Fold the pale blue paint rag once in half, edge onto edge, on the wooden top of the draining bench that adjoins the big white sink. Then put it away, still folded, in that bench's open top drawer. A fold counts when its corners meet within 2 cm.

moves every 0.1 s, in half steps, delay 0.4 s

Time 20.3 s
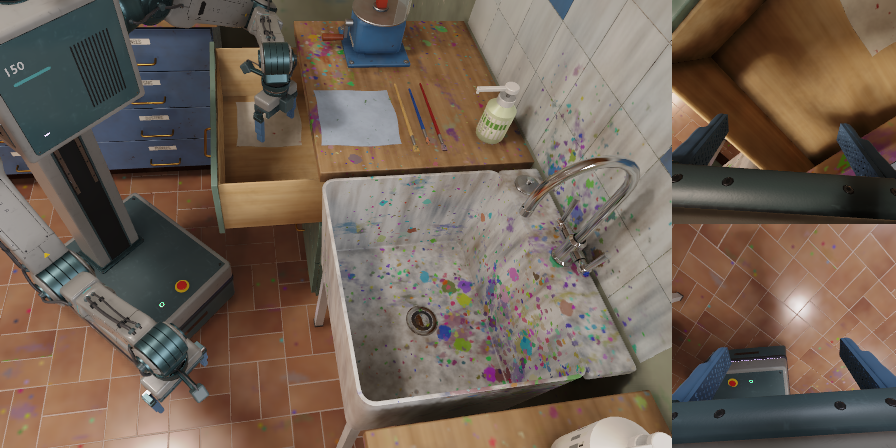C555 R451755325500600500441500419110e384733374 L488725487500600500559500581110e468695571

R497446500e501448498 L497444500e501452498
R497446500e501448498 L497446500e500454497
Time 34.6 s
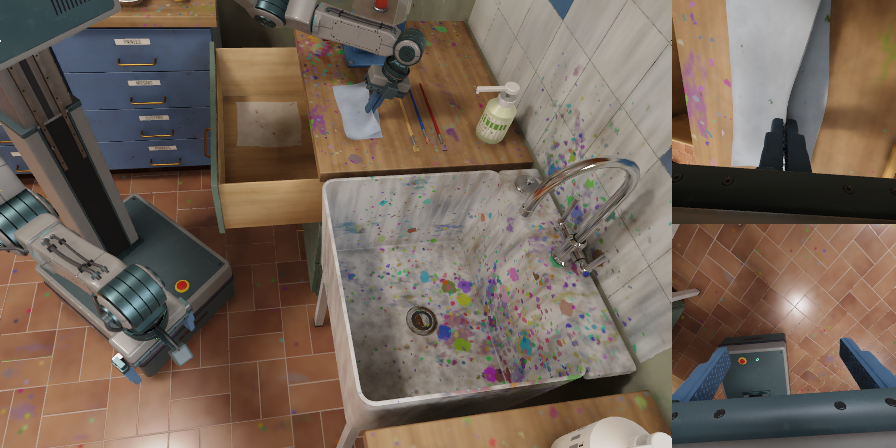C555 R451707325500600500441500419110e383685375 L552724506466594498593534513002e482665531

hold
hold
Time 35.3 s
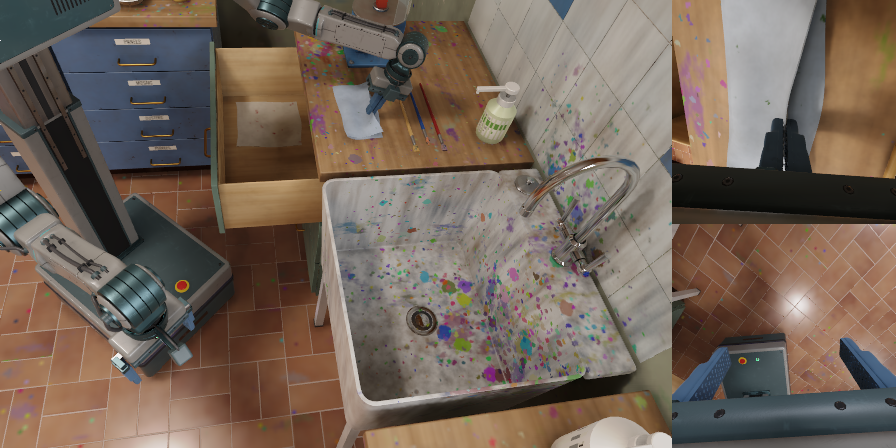C555 R451707325500600500441500419110e383685375 L552724506466594498593534513002e483665531

L512454501497528478540
L506448509493548472540
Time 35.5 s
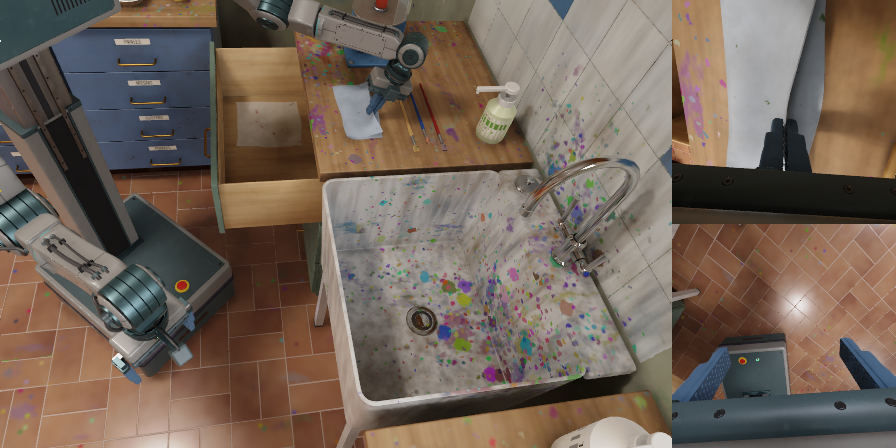C555 R451707325500600500441500419110e383685375 L552724506466594498593534513002e483665531

L496454515492564471540
L487468520491578478526
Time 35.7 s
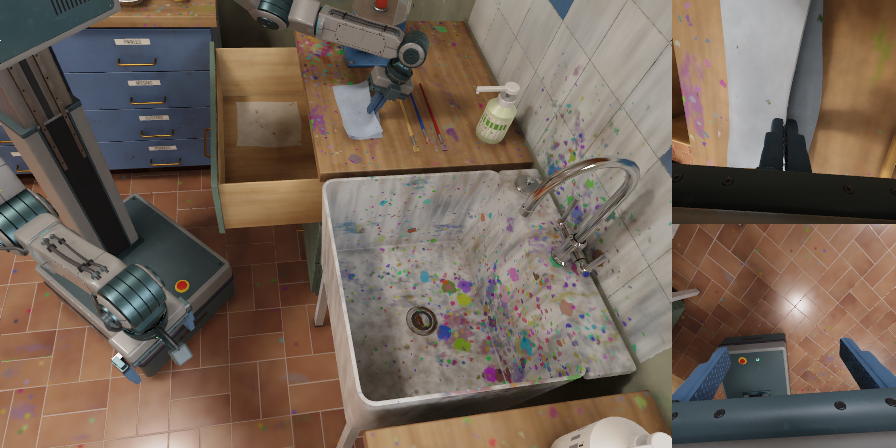C555 R451707325500600500441500419110e383685375 L553723507468595499594532510002e483665531

L481482521491586486516
L477492523490590490500
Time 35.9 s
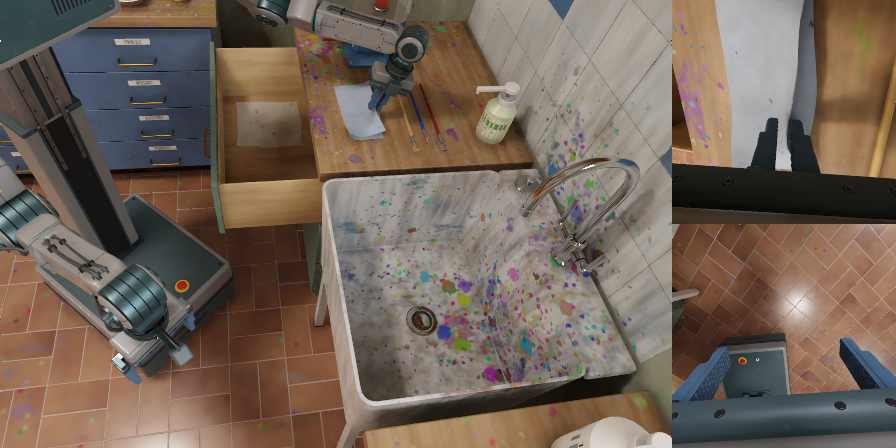C555 R451707325500600500441500419110e383685375 L554718507476597501597524498033e481664536

L476498525492590491510
L473500525492590491500
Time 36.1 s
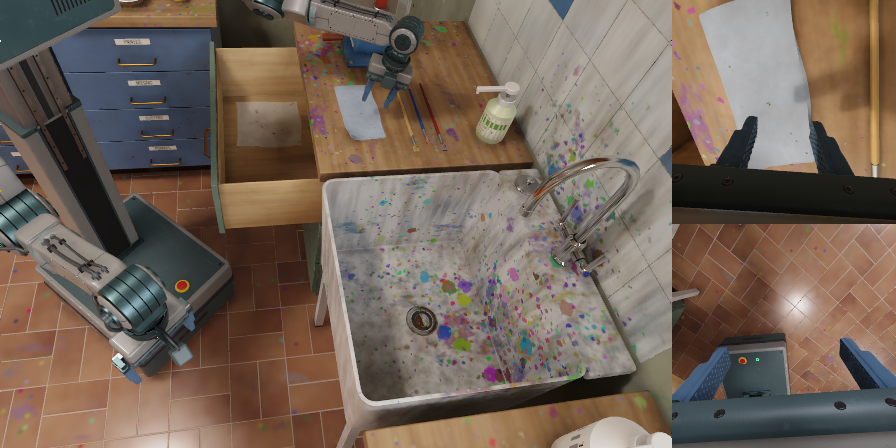C555 R451707325500600500441500419110e383685375 L554715509485599503596516475059e478664542

L473500525492588491508
L473500525492588491500
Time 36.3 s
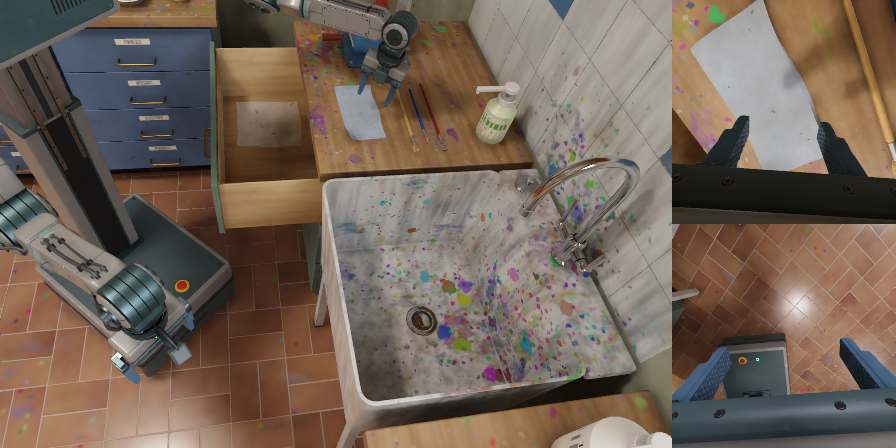C555 R451707325500600500441500419110e383685375 L552714511489599504586512450068e476663547

L473500522490582493504
L478498519494568495500
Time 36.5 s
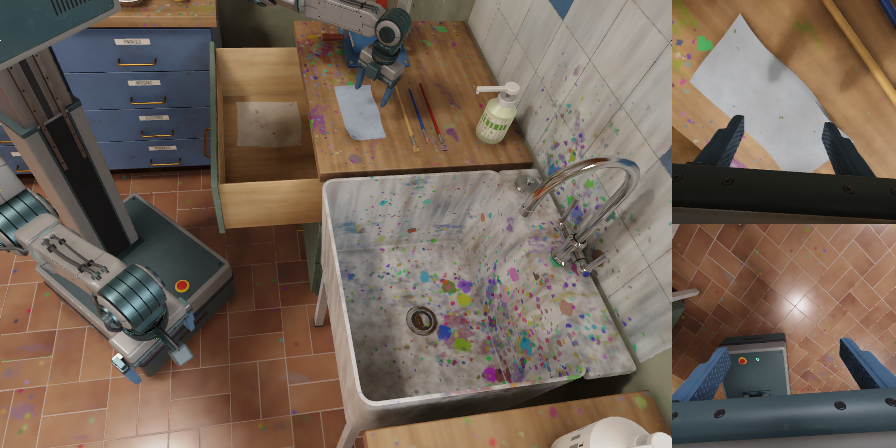C555 R451707325500600500441500419110e383685375 L550715513493600504569508428078e473661552

L483498512495550496500
L490498507497530498500
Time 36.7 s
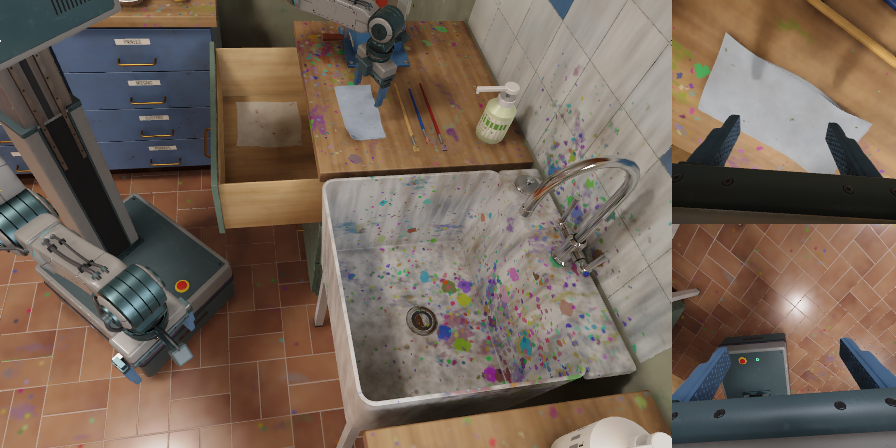C555 R451707325500600500441500419110e383685375 L548715515496600503547505412086e471659558

hold
L497496500
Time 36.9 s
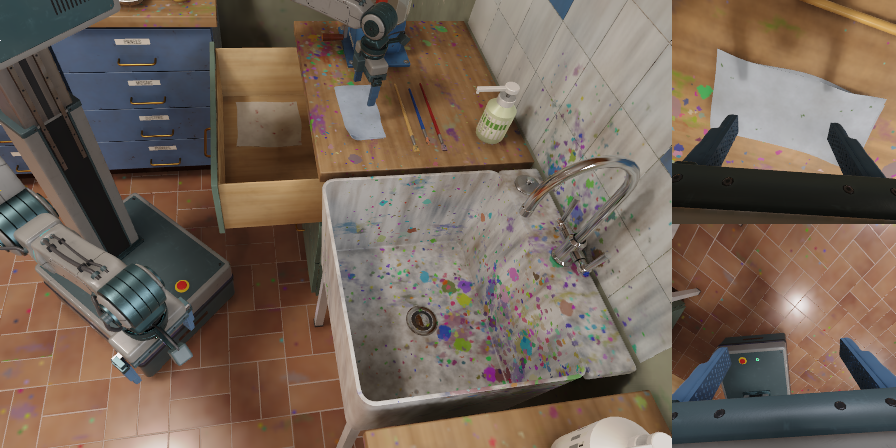C555 R451707325500600500441500419110e383685375 L546715517499600502526502403090e469655563

hold
hold
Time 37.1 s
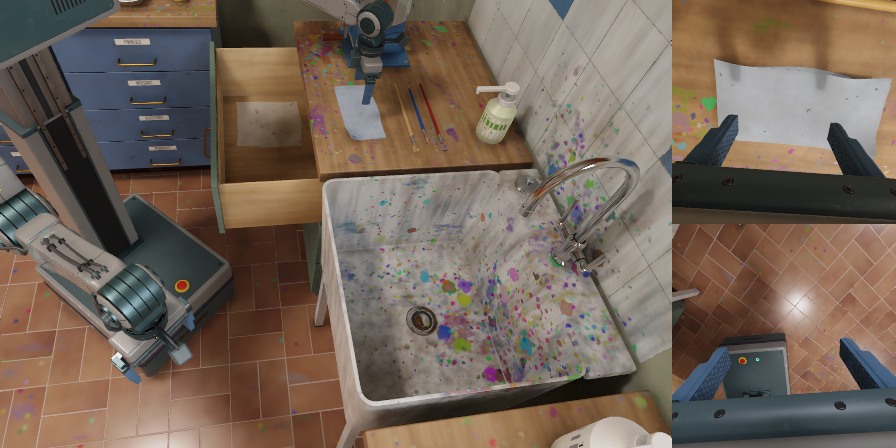C555 R451707325500600500441500419110e383685375 L545715518500600501514501401090e468654565

L497510500
L498526499501496498500
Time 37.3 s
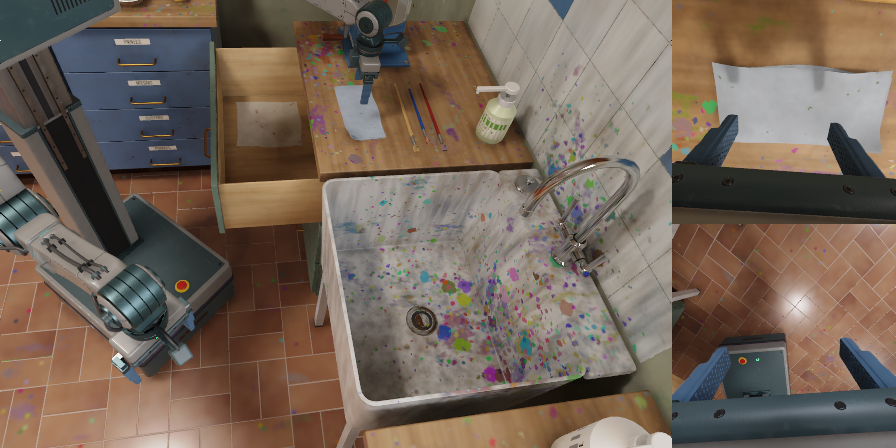C555 R451707325500600500441500419110e383685375 L545715518500600500513500401090e468653565

L498544499
L500550497498494499500
L498546499
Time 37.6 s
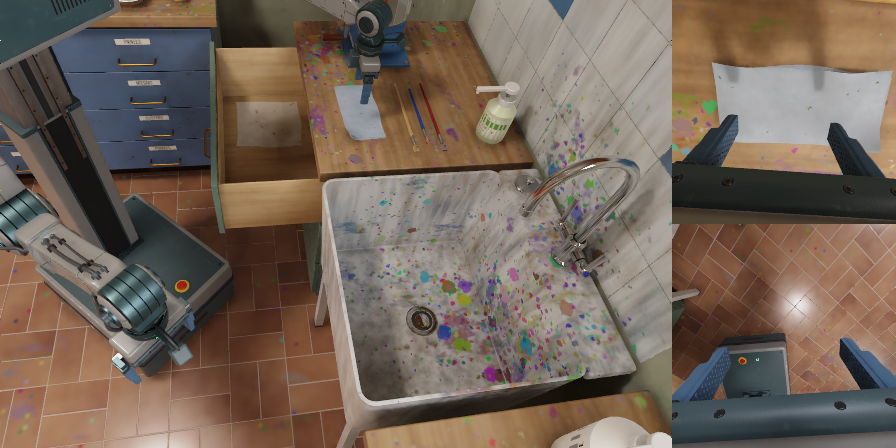C555 R451707325500600500441500419110e383685375 L545716518500600500513500401090e468654565

L498536499
L497528500
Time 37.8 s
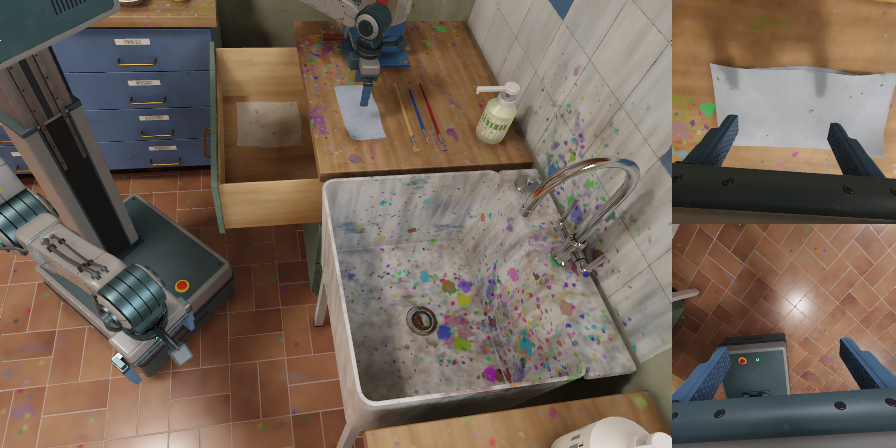C555 R451707325500600500441500419110e383685375 L545720518500600501514501401090e467656563

L496520499500498500500
L488512499501490498500
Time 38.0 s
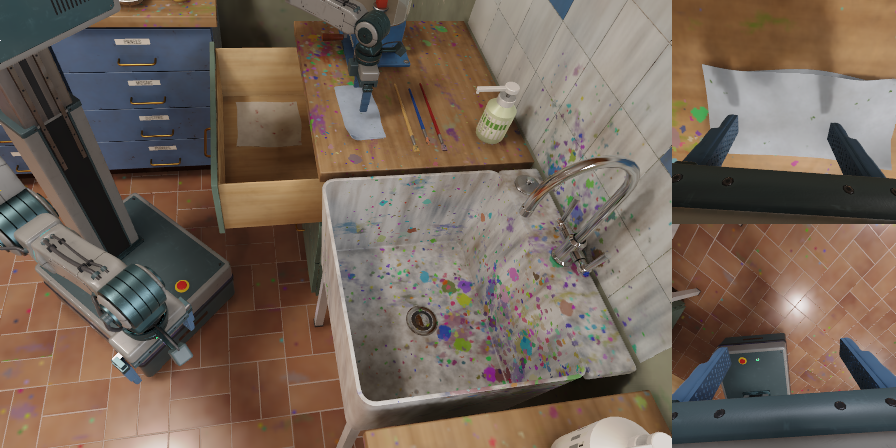C555 R451707325500600500441500419110e383685375 L545724518500600500516500401090e466659561

L478504499501480498500
L462502496500468500500
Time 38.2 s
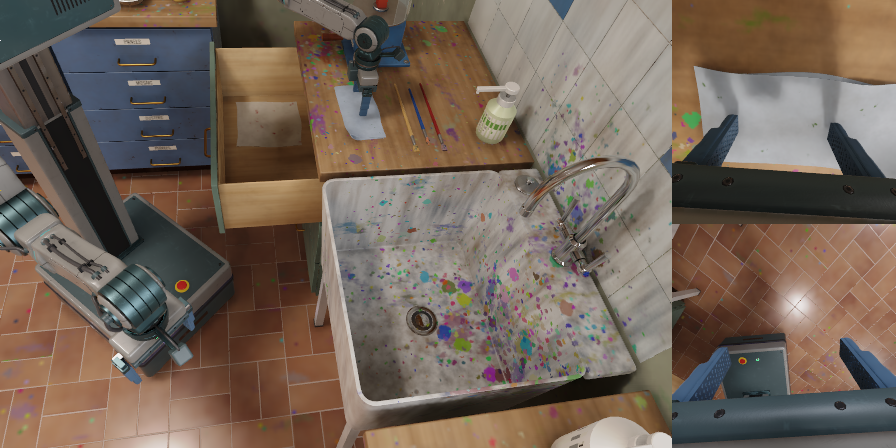C555 R451707325500600500441500419110e383685375 L545727518500600500516500401090e465661560

L452502494499456502500
L446502489499448502500
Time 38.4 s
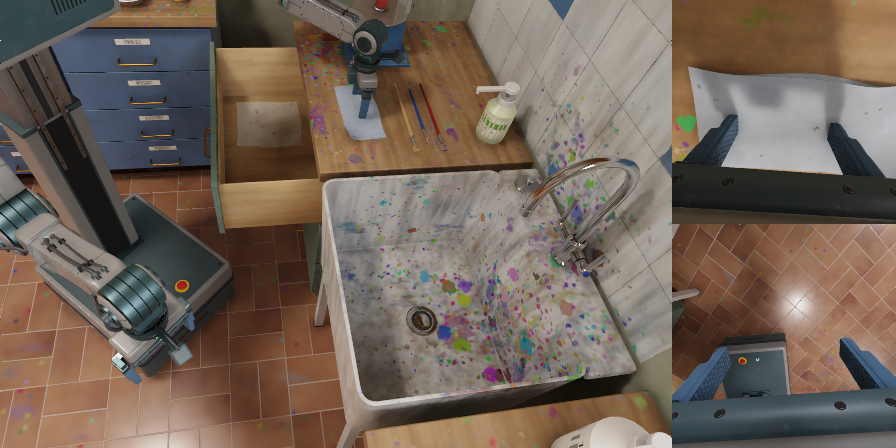C555 R451707325500600500441500419110e383685375 L545729518500600500518500402090e465662559

L443502482499442502500
L447502474499440502500
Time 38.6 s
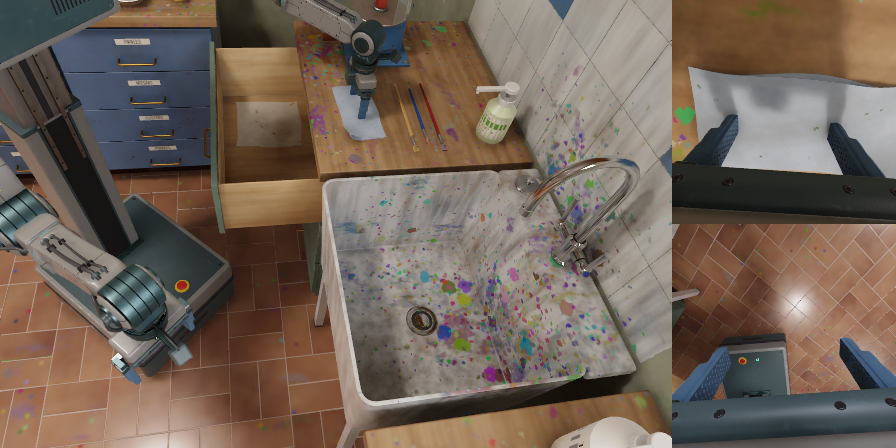C555 R451707325500600500441500419110e383685375 L543729517501600500526500403090e464661561

L452502468499440502500
L459502461500440500500
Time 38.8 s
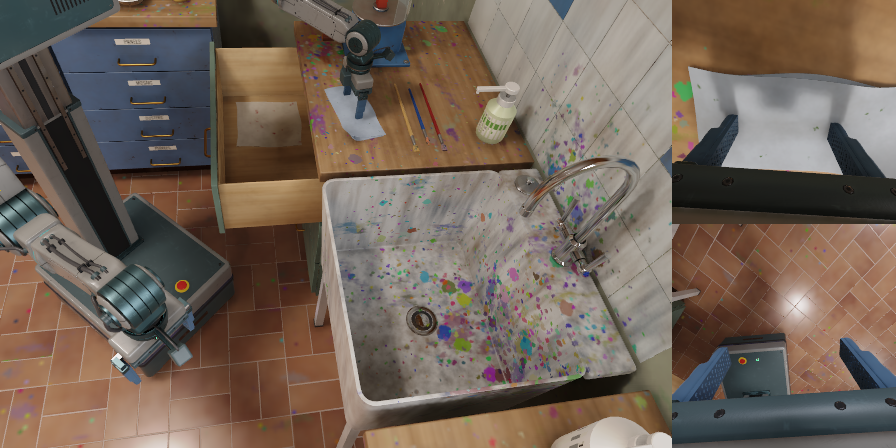C555 R451707325500600500441500419110e383685375 L539729517501600500540500408090e461661563

L466502456498440499500
L472502451497440500500
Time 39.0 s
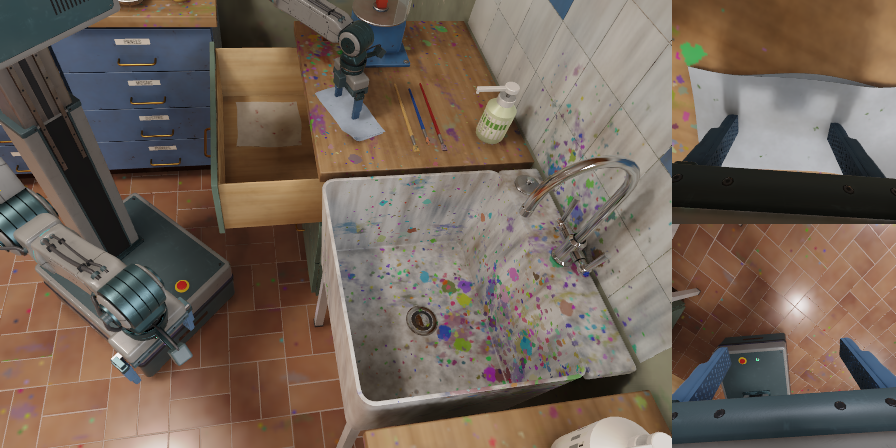C555 R451707325500600500441500419110e383685375 L534729515500600501556500417090e459661565

L479502446497440500500
L488502443497440500500
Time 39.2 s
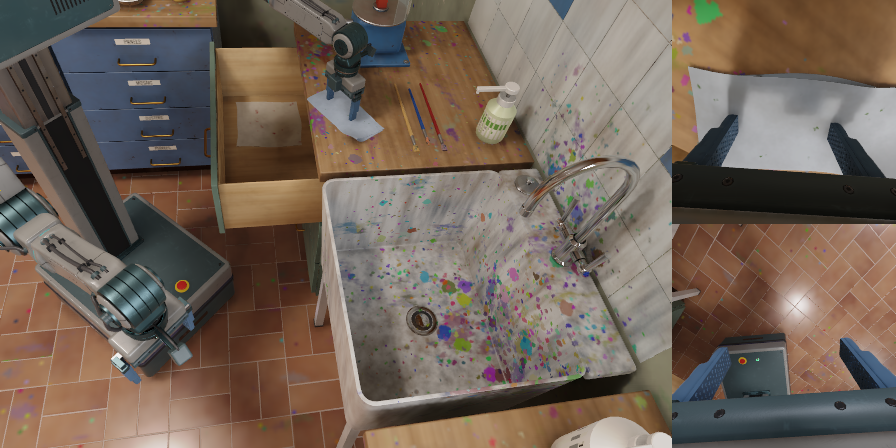C555 R451707325500600500441500419110e383685375 L531729512500600501570500428090e458662564

L493502440498440499500
L500502437498438499500
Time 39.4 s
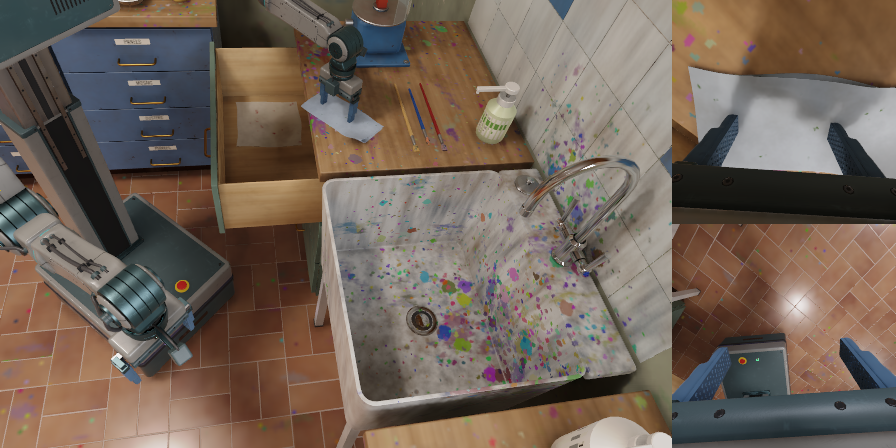C555 R451707325500600500441500419110e383685375 L528729508501600501581500442090e456665562

L507502435500440500500
L513502437500442500500
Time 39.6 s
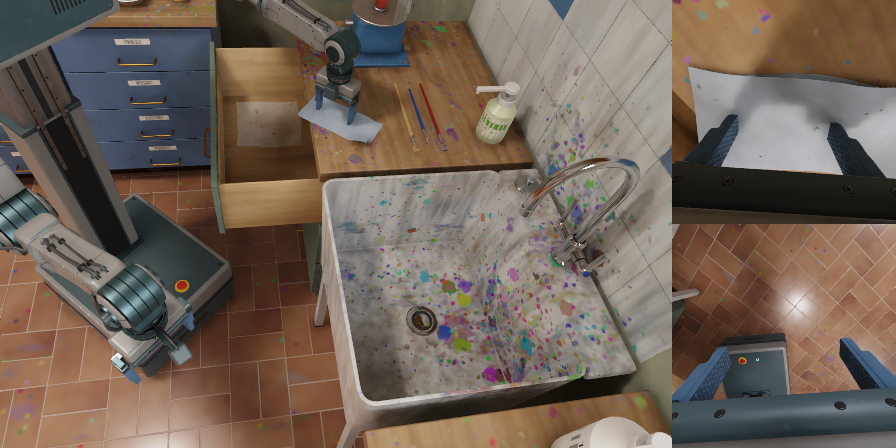C555 R451707325500600500441500419110e383685375 L527729503500600500590500457090e456668559

L518502441498446499500
L516502452498456499500
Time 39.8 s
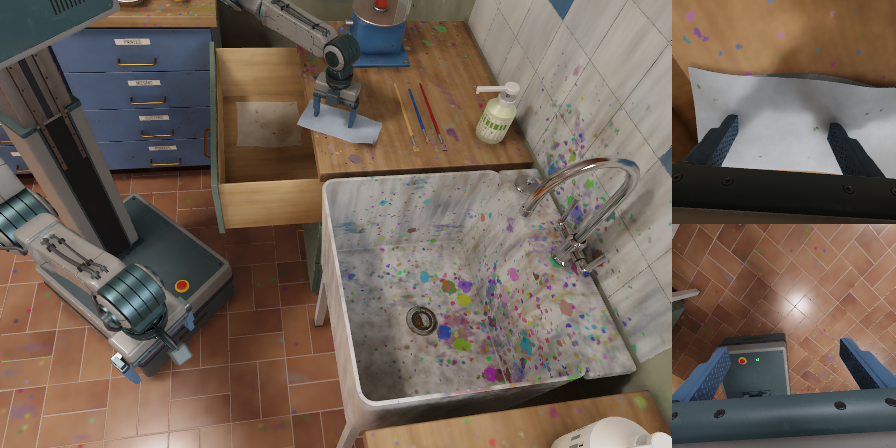C555 R451707325500600500441500419110e383685375 L527729498500600500597500474090e455672553

L514502463498466499500
hold
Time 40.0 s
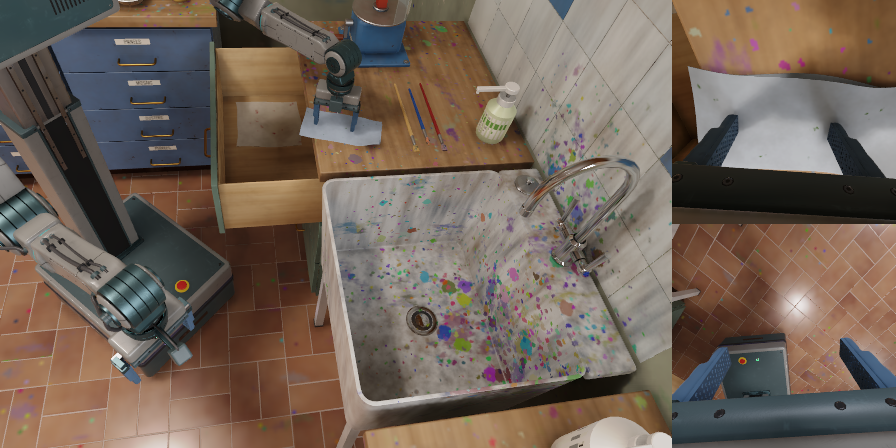C555 R451707325500600500441500419110e383685375 L528729493500600501600500492090e456676547

L503502490
hold
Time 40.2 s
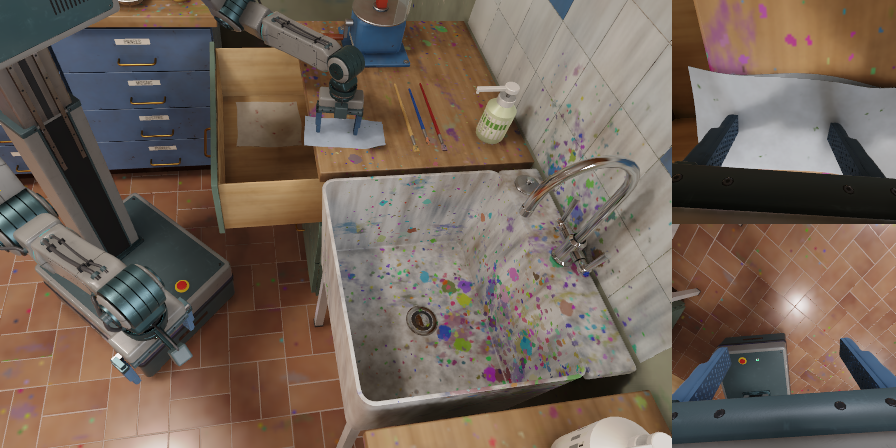C555 R451707325500600500441500419110e383685375 L530729488500600500600500507090e457678541

hold
hold
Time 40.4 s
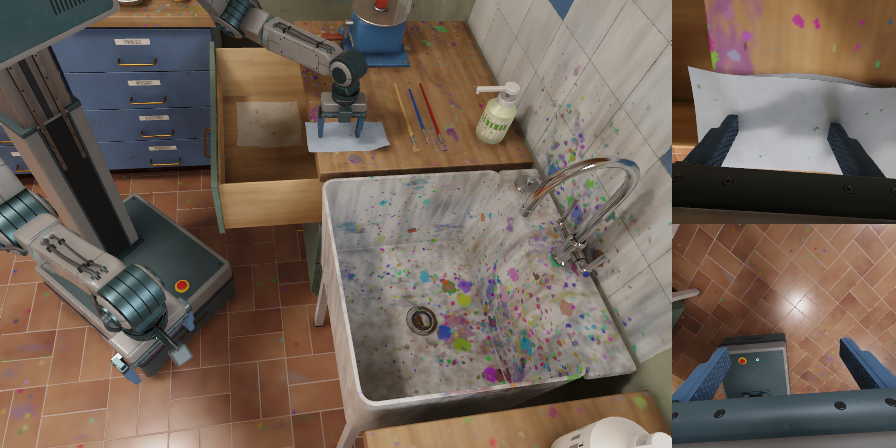C555 R451707325500600500441500419110e383685375 L531729486500600500599500514090e458679538

L491486498499498494500
L480472497500498490500
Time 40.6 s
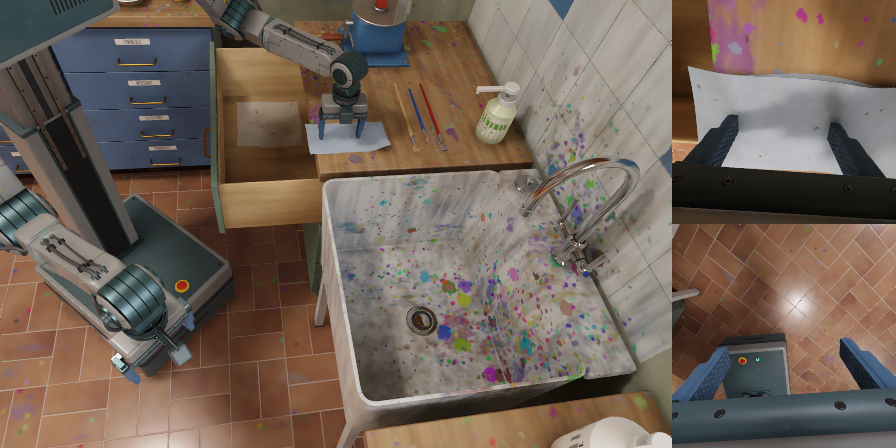C555 R451707325500600500441500419110e383685375 L531729485500600500599500515090e458680538

L452466494503498477500
L424470490505500464497
L407482487506500452500
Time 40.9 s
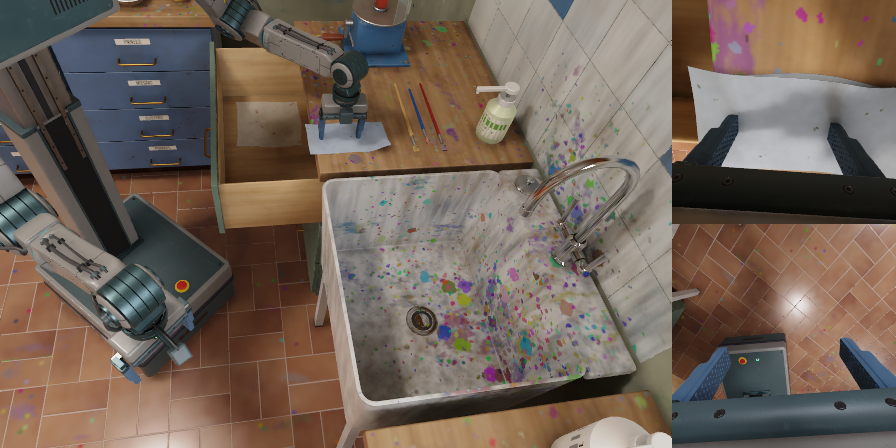C555 R451707325500600500441500419110e383685375 L531729485500600500599500515090e458680538

L408490485507500448500
L424500487508500443500
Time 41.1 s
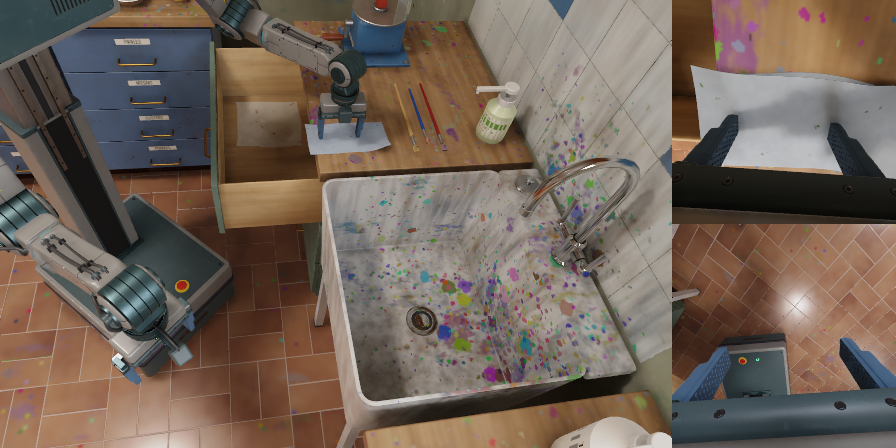C555 R451707325500600500441500419110e383685375 L530727485504600500599496515090e455680541

L443510489509500442490
L455518493509498442500
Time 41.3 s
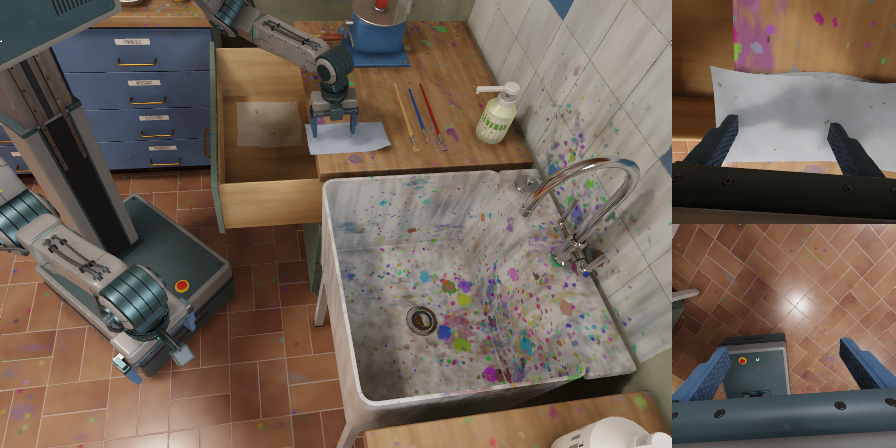C555 R451707325500600500441500419110e383685375 L523724484516599502598484515090e445682544

L461520495509498442494
L470520497511498440500
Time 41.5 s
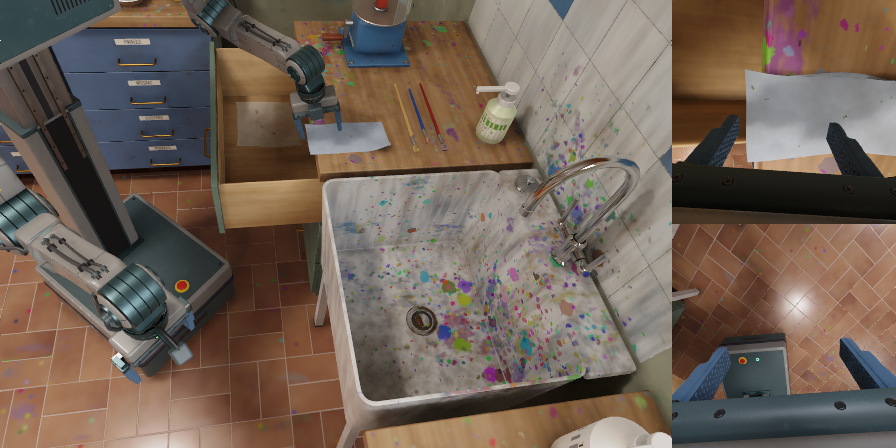C555 R451706325500600500441500419110e383685375 L515724483531595504594468515087e431686544

L481518498511500440493
L493518500511500440500
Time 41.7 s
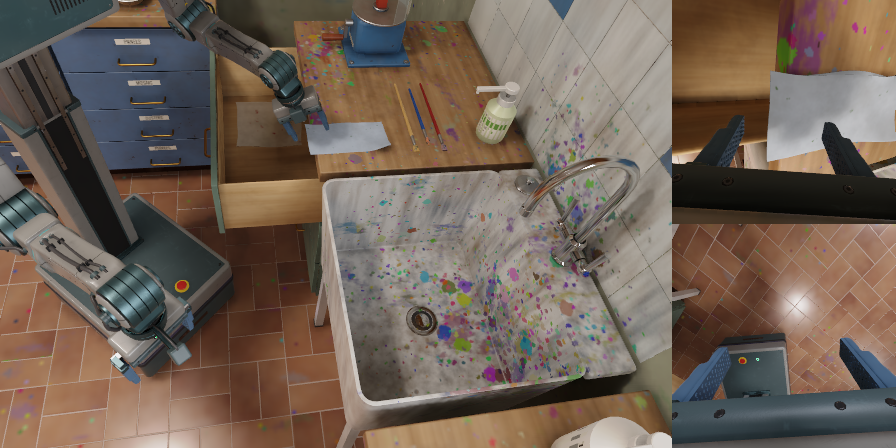C555 R451707325500600500441500419110e383685375 L510725482548588507587452514077e416689540

L503518500511500443492
L516514502509502449500
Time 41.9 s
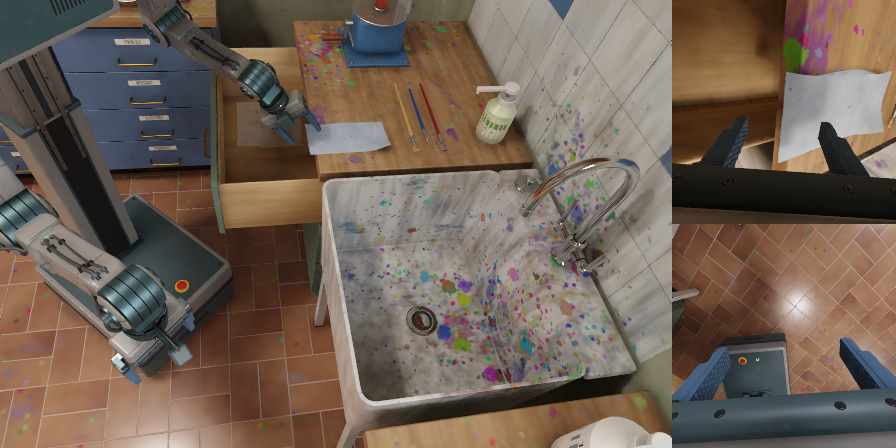C555 R451707325500600500441500419110e383685375 L507727482562578509577437513071e402690535

L528508503507502458494
L536500505506502466500
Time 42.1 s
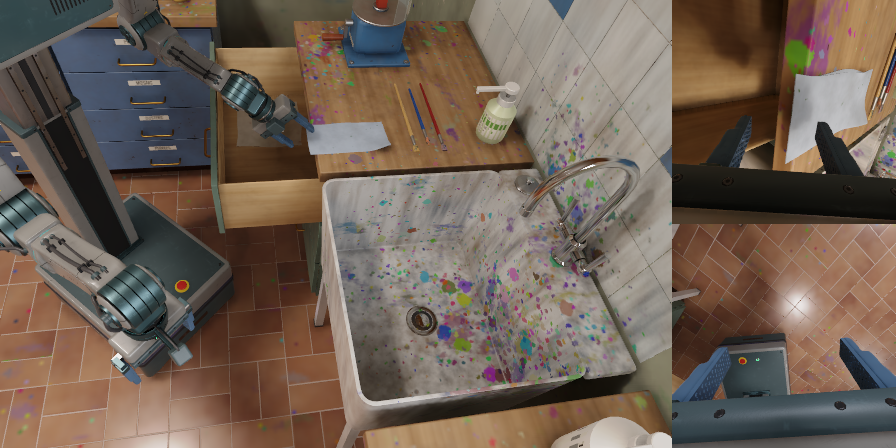C555 R451707325500600500441500419110e383685375 L506729482575565512564424511064e392690531

L536494505504502475474
L525488504502500484500
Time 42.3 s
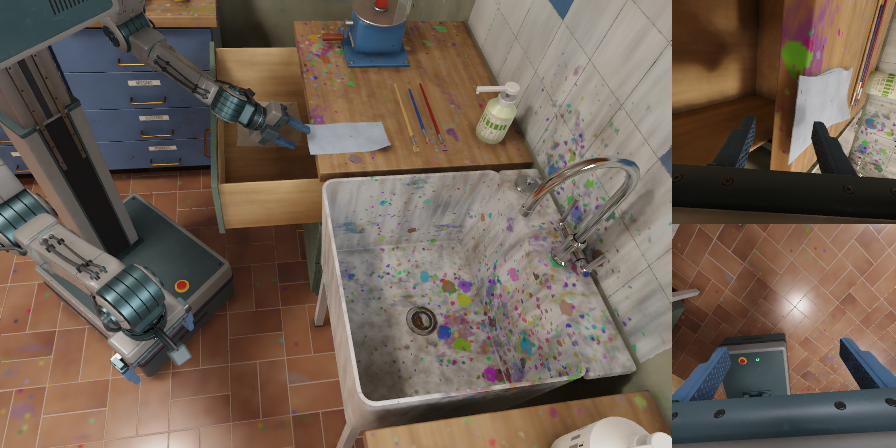C555 R451707325500600500441500419110e383685375 L506730482585551514550414509056e388689528

L510486503500500493471
L497484500
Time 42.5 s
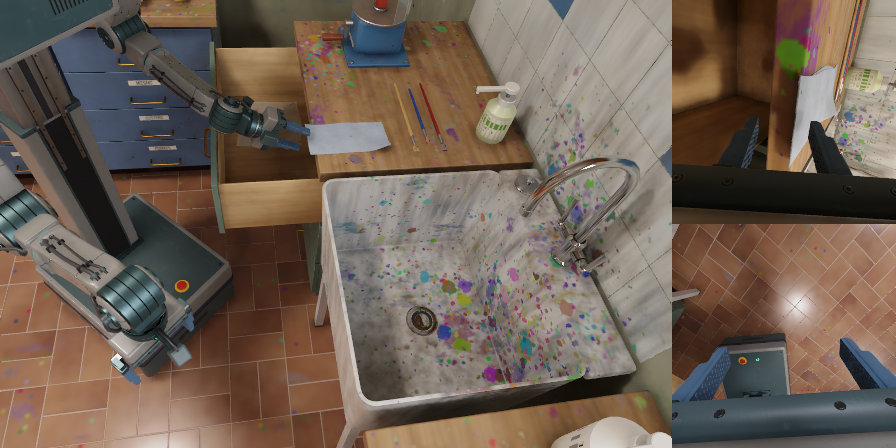C555 R451707325500600500441500419110e383685375 L509731482591539514539408506050e389690527

L492486501500500500500
L492496501
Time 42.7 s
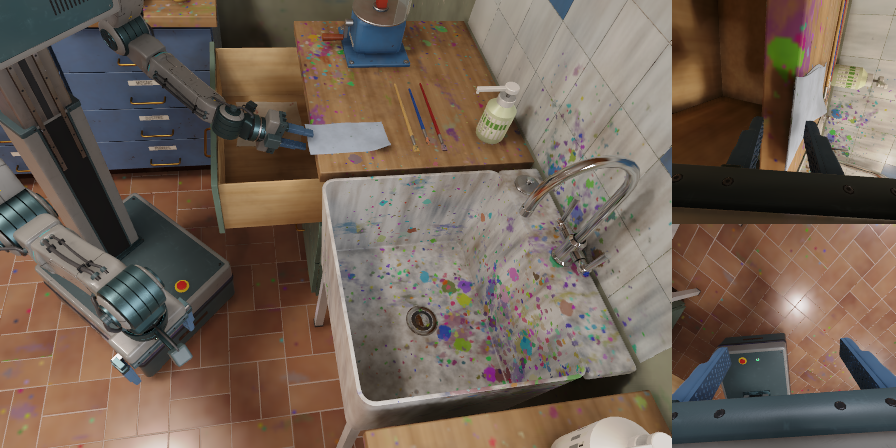C555 R451707325500600500441500419110e383685375 L512731482593532514532405505024e391690527

hold
hold
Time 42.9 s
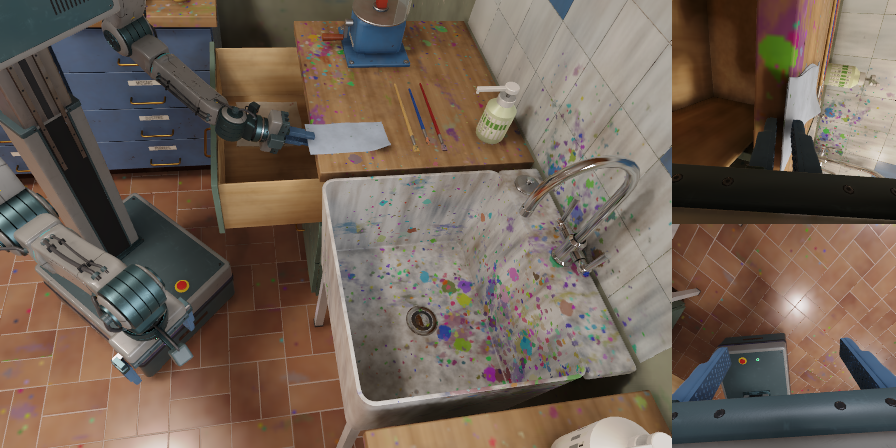C555 R451707325500600500441500419110e383685375 L514729482594530514529405505004e391690527

hold
hold
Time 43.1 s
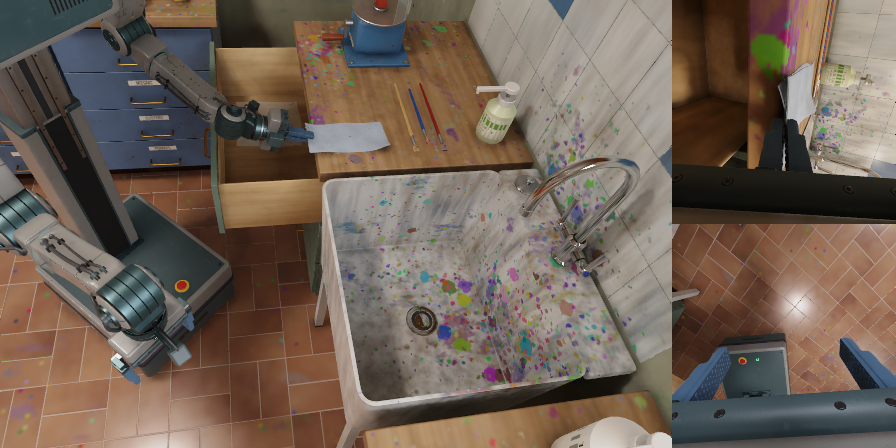C555 R451707325500600500441500419110e383685375 L513728482594530514530405505003e390690527

hold
hold
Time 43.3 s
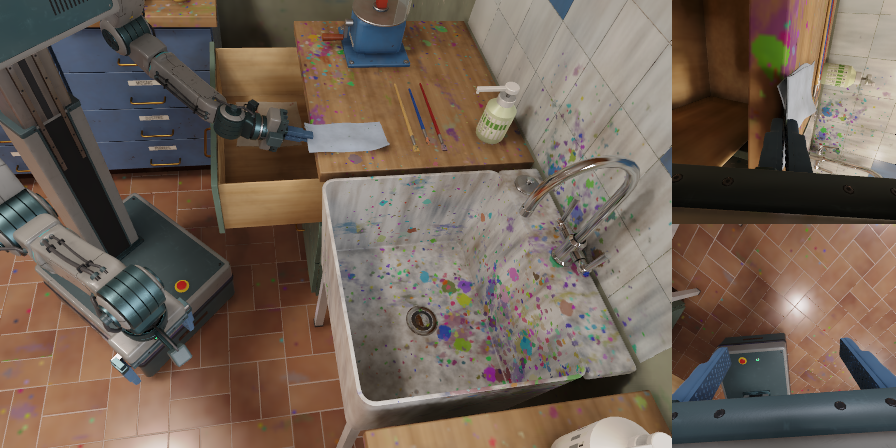C555 R451707325500600500441500419110e383685375 L513728482594531514530405505003e390690527

L499498502
hold
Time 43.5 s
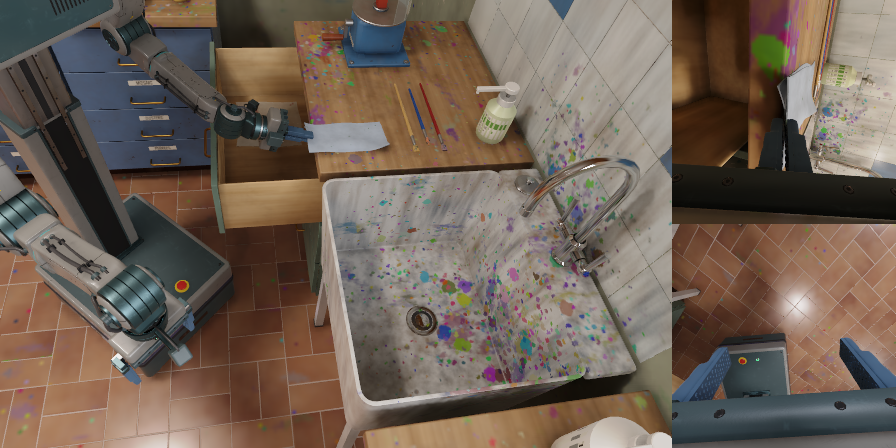C555 R451707325500600500441500419110e383685375 L512728482594531514530405505003e390690527

hold
L487490500498500509500
L474482498497500520500
L454470495496500535500
L438462493493502545500
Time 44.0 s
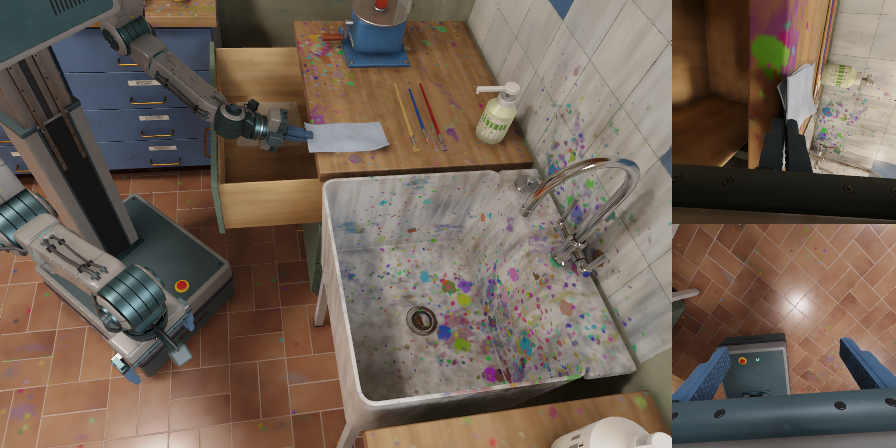C555 R451707325500600500441500419110e383685375 L513728482594531514530405505003e390690527

L427464487496508552500
L423472482497518553500
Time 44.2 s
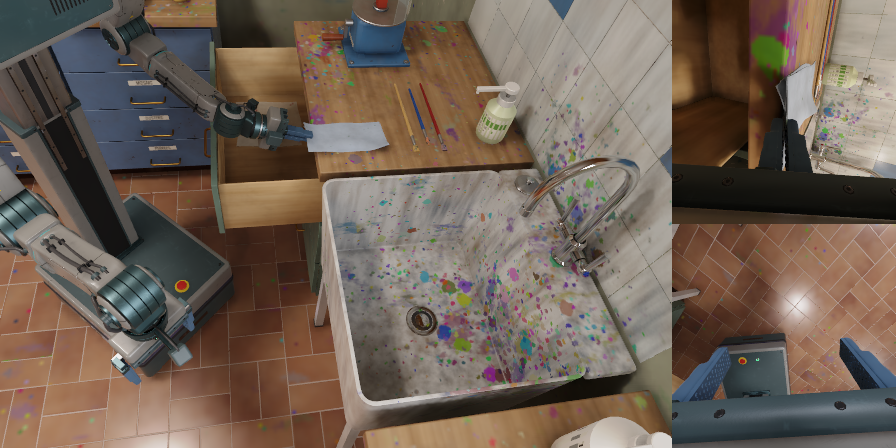C555 R451707325500600500441500419110e383685375 L511727482592535514535406506003e389690528

L421486478500530550500
L423498476500540546500
